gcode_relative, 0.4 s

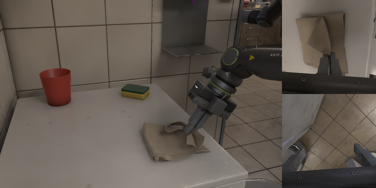R 469 -640 24, 0 0 -100, 0 -100 0, 110. L 305 477 39, 42 29 -86, -71 -48 -51, 3. Camera 156 1046 386, 42 -82 -39, -89 -46 0

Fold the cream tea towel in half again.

T1 G91 G1 X0.0 Y-0.6 Z-0.5
T2 G91 G1 X-3.3 Y-11.4 Z-13.2 A3.8 B-5.2 C7.1 S0.3
